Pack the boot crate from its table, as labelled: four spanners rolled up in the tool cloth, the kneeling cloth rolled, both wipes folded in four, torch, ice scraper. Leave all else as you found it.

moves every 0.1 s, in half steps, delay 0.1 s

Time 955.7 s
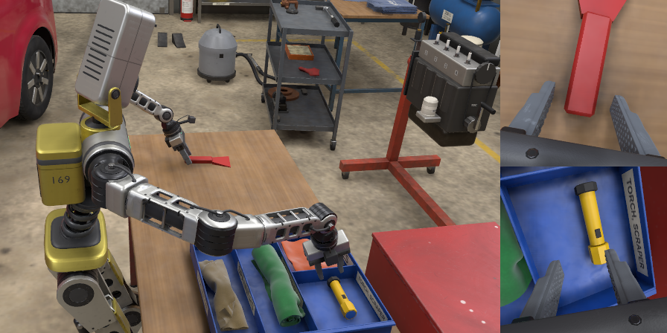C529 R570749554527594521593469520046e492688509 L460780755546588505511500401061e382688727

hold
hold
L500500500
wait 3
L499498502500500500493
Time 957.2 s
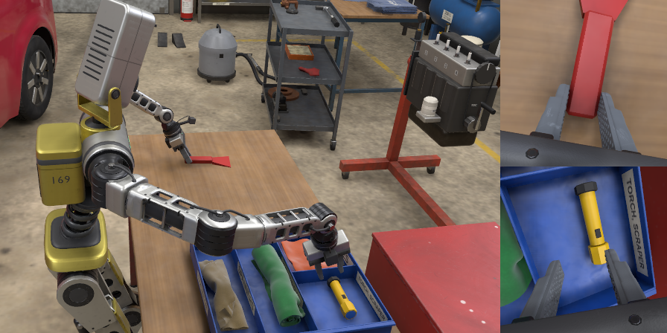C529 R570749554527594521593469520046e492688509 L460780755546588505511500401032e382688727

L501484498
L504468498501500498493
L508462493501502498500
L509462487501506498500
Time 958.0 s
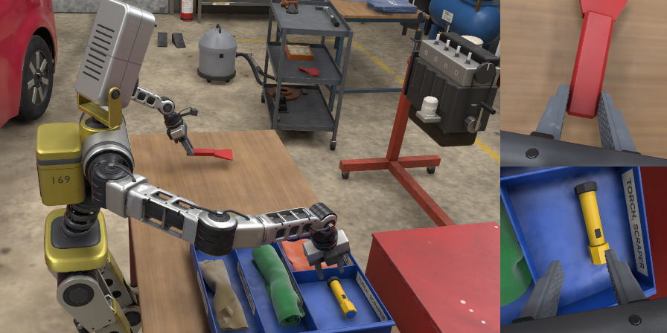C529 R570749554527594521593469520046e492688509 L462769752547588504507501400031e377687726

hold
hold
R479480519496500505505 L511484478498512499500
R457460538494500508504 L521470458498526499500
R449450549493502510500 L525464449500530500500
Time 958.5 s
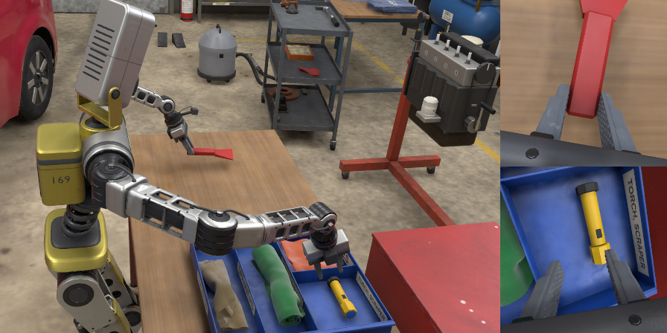C529 R568748556525595520593471521051e492687509 L463768750547588502503500400031e377687725

R449456549493502512500 L526466447500530500500
R451468556495500511500 L528466449500530500500
R451480561494500508500 L529468450498530499500
R451488566495500506505e511482525 L529472450498528499500
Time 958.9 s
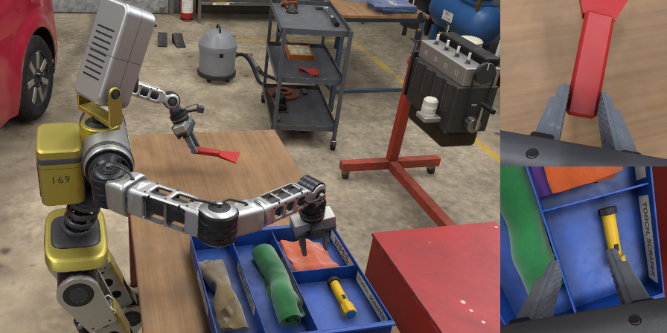C529 R558739567519597515595479521050e493683511 L468760739546588491481500402031e377687726

R451492566498500506503 L529476447500528500500
R450492568498500506500 L531482444500530500500
R450492568498500506500 L531488444500530500500
R450490568498500506500 L530490442498530499500
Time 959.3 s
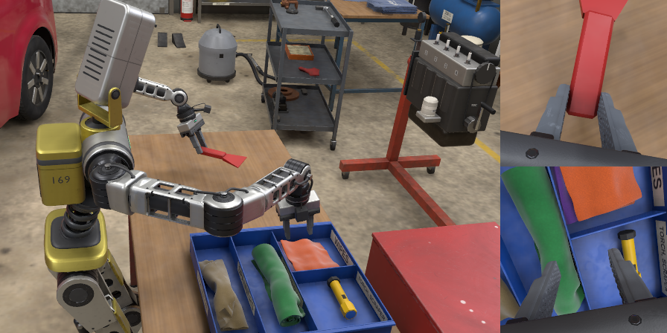C529 R548737581514598513596483521053e496680517 L474755728543588482461500408031e382687727

R450492568498500506500 L529490444498530499500
R450492568496500505500e513484547 L530488445500528500500
R452490569496500505503 L532488446500528500500
R451490566498500506500 L532488446500530500500e542496506
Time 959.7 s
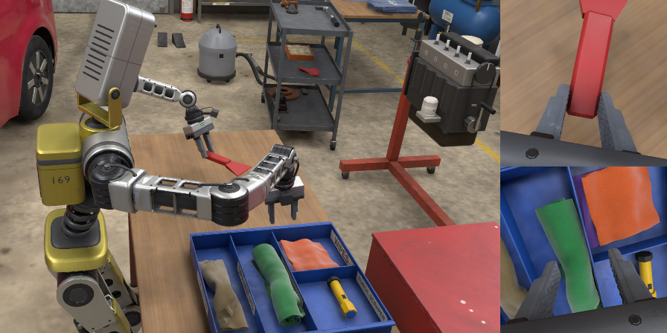C529 R537735596511599510597487521053e499678525 L481753716538588472442500419031e390687728

R450492565498500506500 L529490447498530499500e547492507
R451498566498500506500 L530490445500528497500
R455504568 L529490444501528498500
R458508571499500504500 L528492439500530500500
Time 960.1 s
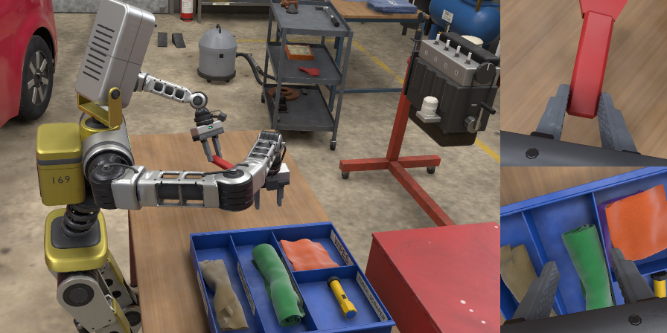C529 R527733610507599509597492521056e501676537 L487751704532588465425500433031e399686729

R460506572498500503504 L527494436500530500500
R458508571496500505500 L530494432500528500500
R455508571499500504500e495498568 L529494430500528500500
R457506572499500504500 L528494431498528499500
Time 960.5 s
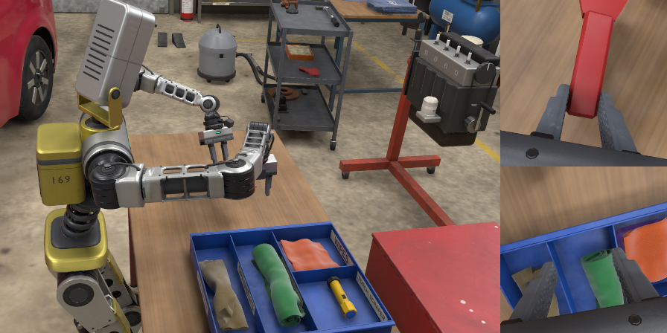C529 R518735625504600507598495521060e502677551 L493749690523588459413501451031e411686728

R458504571499500504500 L529496434498530499500e562496486
R456508570499500504500 L526496435500530500500e564494480
R460510565499500504503 L526496437500526500500
R475506541 L515496459500516500500
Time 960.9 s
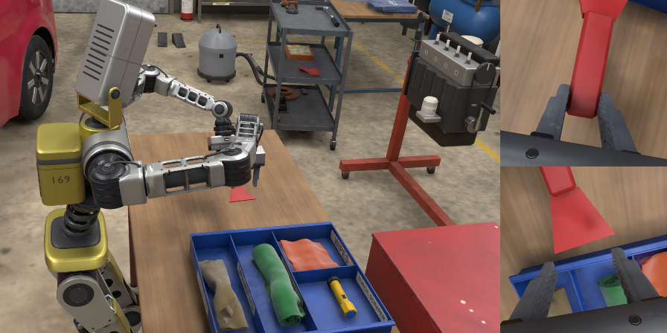C529 R509736641500600506598499521060e500678566 L499748676514588455404500472031e424685724

R491502516500500500495
hold
L500500500498500499500
hold
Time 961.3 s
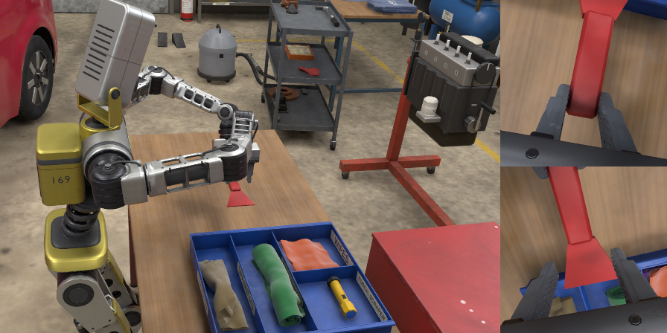C529 R506737646499600505598500521058e498679572 L500748670510588454402500478031e429686722

hold
hold
R499502502
R499506504
R498508506
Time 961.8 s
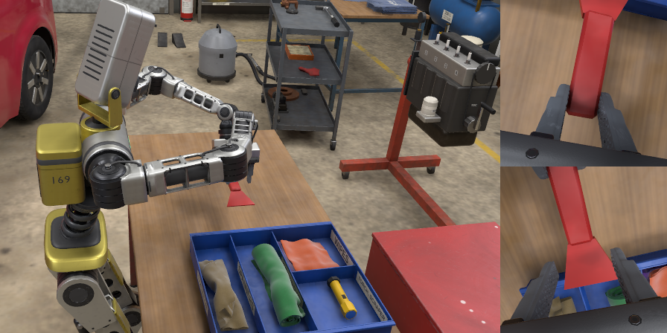C529 R506737646499600506598499521058e498679572 L501748670511588454402500479031e429686722

R500508507500500500503
R500508507
R498508506500500500496
R498508506
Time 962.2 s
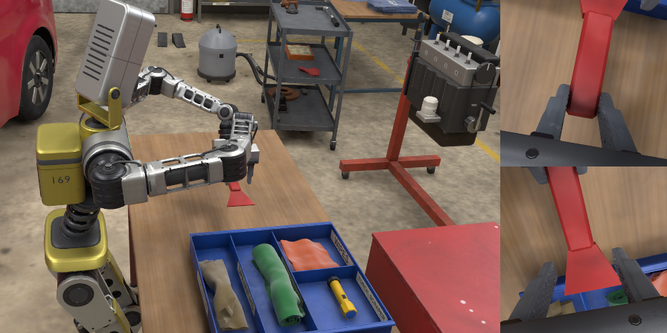C529 R506739648499600505598500521061e498680573 L501748670511588454402500479031e429686722

R497508508
R497508508
R498508506
R500508507
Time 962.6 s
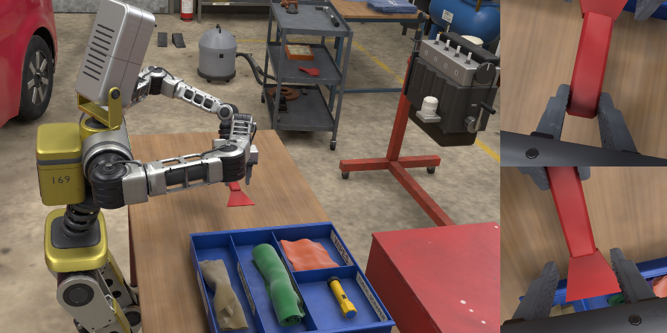C529 R505741649499600505598500521056e497681575 L500748670511588454402500479031e429686722

R500510507
R498510506499500502503
R498510503
R499510502500500500496
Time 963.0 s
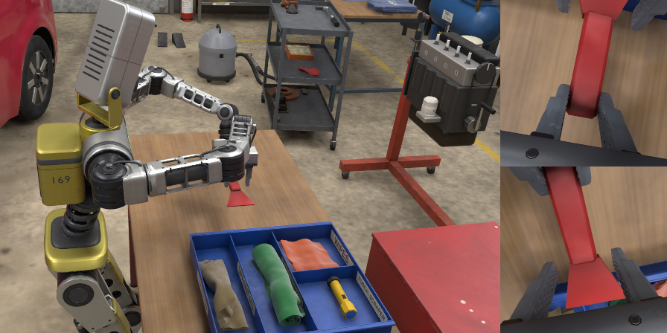C529 R505743651499600505598500521059e496682576 L501748670511588454402500479031e429686722

R499510502501500498494
R499510502
R499510502
R500510503
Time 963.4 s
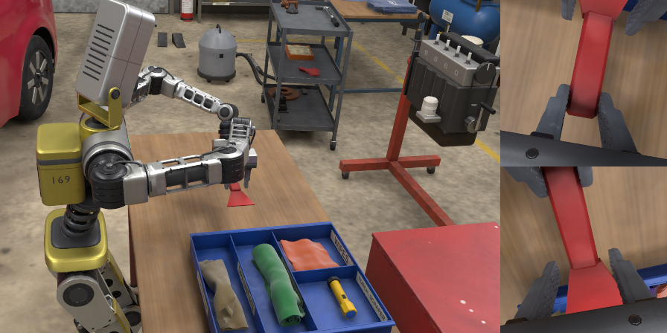C529 R505745651499600505598500521053e496683577 L500748670511588454402500479031e429686722

R500510503
R499512502
R499512502500500500503
R499512502
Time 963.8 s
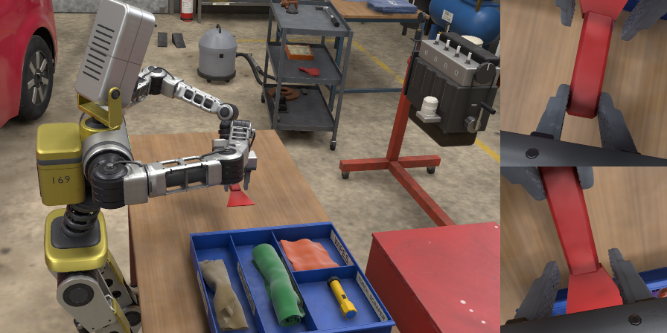C529 R505748651499600505598500521053e496685577 L501748670511588454402500479031e429686722

R500508500500500500496
hold
hold
hold
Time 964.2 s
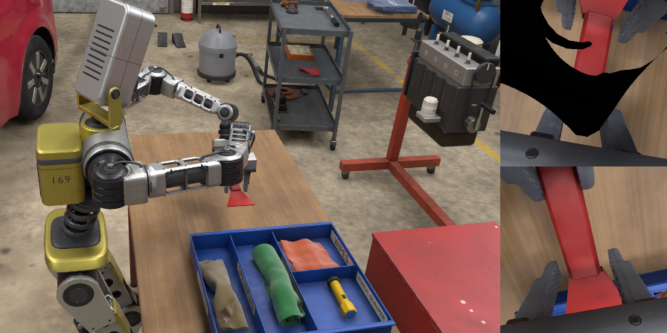C529 R505749651499600505598500521052e496686578 L501748670511588454402500479031e429686722

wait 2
R500504503500500500493
R499506504
R499506502500500500493
hold
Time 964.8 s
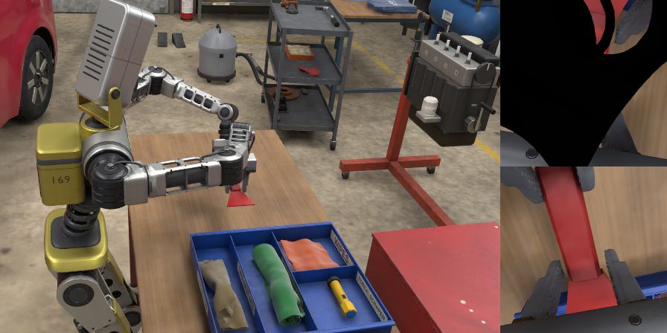C529 R505750652499600505598500521038e496686578 L501748670511588454402500479031e429686722

R500500500500500500493
hold
R499500502500500500493
hold
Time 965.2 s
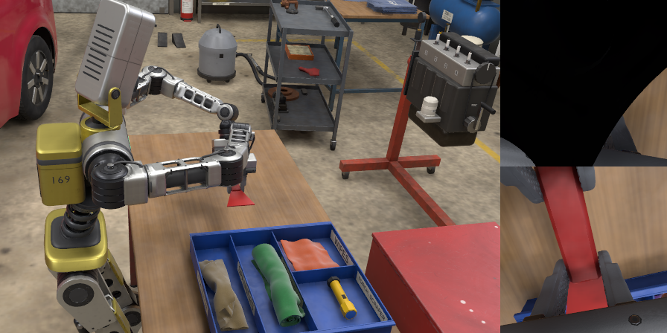C529 R505750652499600505598500521032e496686578 L501748670511588454402500479031e429686722

R500500500502500501493
hold
hold
R500500500500500500500
L500500500500500500521
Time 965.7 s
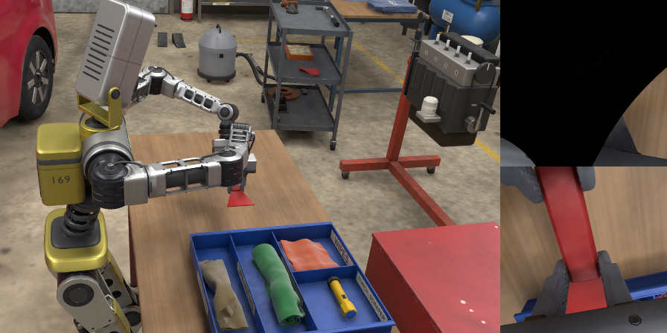C529 R505750652499600506598500521031e496686578 L500748670510588454402500479031e429686722

L503502500
L504504498
hold
L502500501500500500511
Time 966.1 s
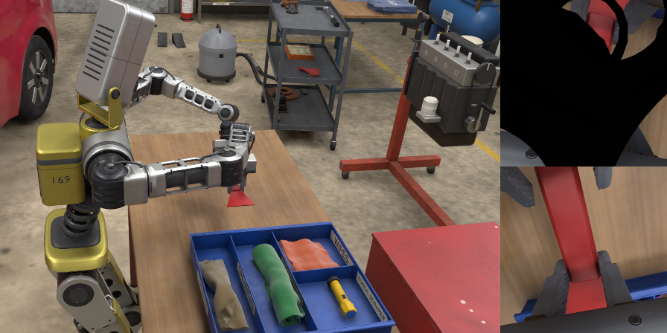C529 R505750652499600506598500521031e496686578 L501749670510588454402500479052e430686722

L498486513
L493472522500500500506
L493466527
L493470527500500500507
